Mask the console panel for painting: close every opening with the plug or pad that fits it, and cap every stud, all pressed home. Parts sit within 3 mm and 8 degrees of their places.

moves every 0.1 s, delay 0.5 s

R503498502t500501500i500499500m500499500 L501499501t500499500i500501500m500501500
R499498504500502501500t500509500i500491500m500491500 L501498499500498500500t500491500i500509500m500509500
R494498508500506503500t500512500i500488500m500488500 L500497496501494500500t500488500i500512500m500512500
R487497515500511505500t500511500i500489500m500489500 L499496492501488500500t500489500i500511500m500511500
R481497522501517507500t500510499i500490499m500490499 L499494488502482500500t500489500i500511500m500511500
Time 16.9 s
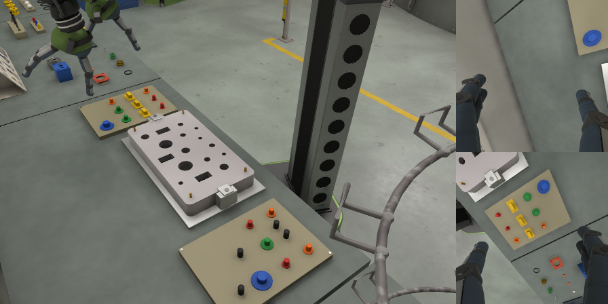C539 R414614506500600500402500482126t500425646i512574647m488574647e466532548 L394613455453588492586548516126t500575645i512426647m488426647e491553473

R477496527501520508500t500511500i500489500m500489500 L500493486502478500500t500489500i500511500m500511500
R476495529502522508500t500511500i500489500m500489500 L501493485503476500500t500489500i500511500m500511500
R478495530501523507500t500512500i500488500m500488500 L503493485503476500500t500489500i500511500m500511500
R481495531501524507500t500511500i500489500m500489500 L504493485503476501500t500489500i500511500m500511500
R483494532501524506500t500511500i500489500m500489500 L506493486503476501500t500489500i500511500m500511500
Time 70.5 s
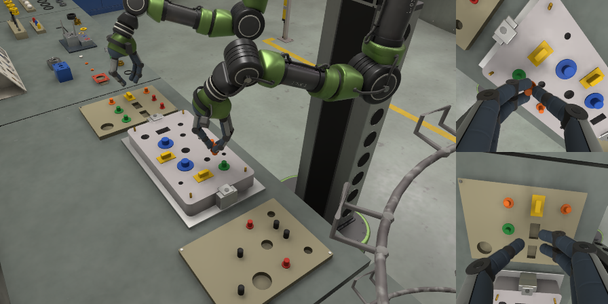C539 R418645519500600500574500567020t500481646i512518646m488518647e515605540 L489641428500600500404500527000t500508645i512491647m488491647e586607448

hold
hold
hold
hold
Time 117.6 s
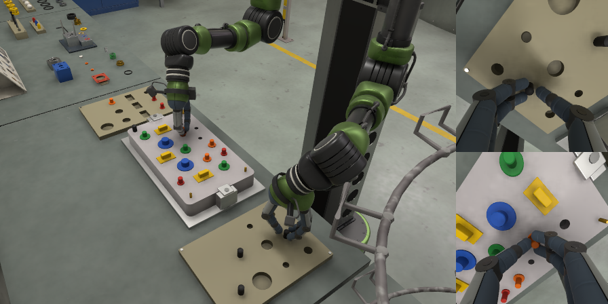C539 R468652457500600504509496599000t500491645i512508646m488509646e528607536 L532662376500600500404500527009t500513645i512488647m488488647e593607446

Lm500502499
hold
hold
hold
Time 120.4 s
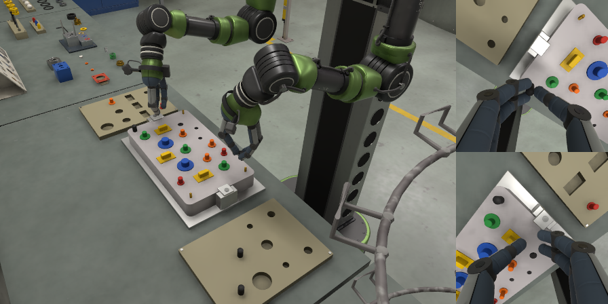C539 R446644476500600502509498600016t500483645i512516646m488516646e520606534 L504638421501600499409501541003t500511645i512491647m488491646e595607450

R458499537500500501500 L465500559500505500500
R458499537 L465500558500505501500
R458499537500500501500 L465500558501505501500
R459500536 L465499558501505501500
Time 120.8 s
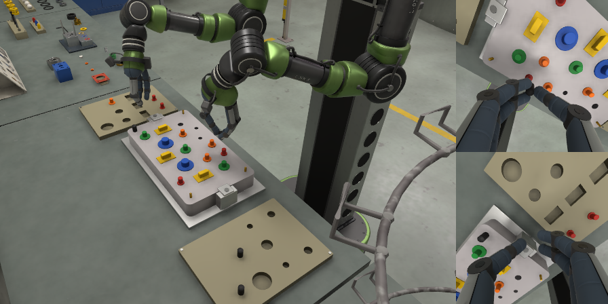C539 R432644489501600501509498600016t500483645i512516646m488516646e512604534 L492639441501600500412501547003t500511645i512491647m488491646e588607449

R463503533499500501500 L467499556501505500500
R468507528 L469499551501504500500
R477512520 L476499542501503501500
R486514512 L482499532501503501500
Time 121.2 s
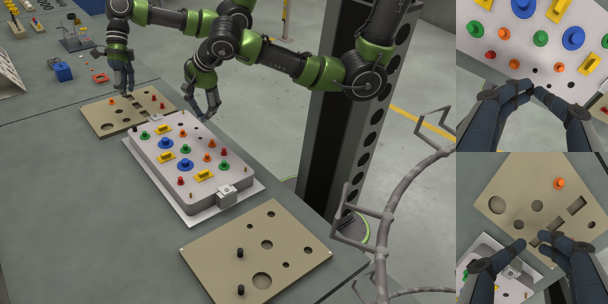C539 R417645502500600501509499600016t500483645i512516646m488516646e501601536 L480639461500600499414501552003t500511645i512491647m488491646e577605451

R495510506 L491499519
R500505502
hold
R501499500500500500500 L501499500
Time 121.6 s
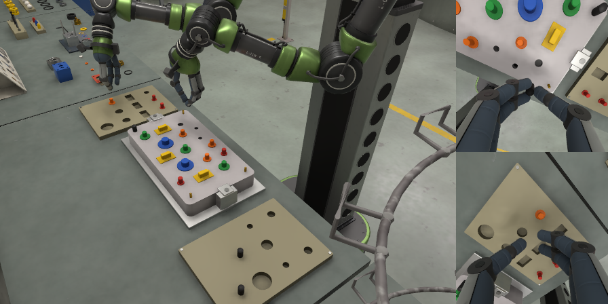C539 R404646512500600500509500600016t500483645i512516646m488516646e491597538 L469639480501600500417501556003t500511645i512491647m488491646e565602456

R501499500
hold
hold
hold
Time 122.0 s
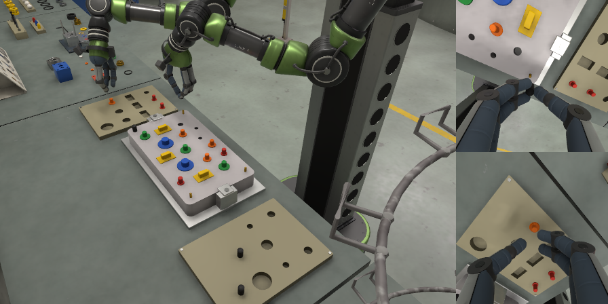C539 R402650515500600500509500600016t500483645i512516646m488516646e490596539 L465639487500600500419500558003t500511645i512491647m488491646e562601458

R502498499 L503499499
R502498498
hold
hold
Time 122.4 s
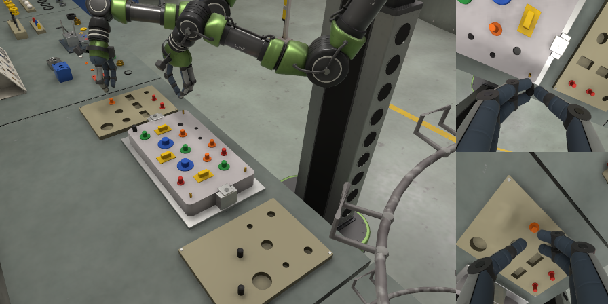C539 R402650515500600500509500600016t500483645i512516646m488516646e490596539 L465639487500600500419500558003t500511645i512491647m488491646e562601458

hold
R501506501 L502506499
R501515502 L502512499
R501523502 L502518498
R501526501 L502519499
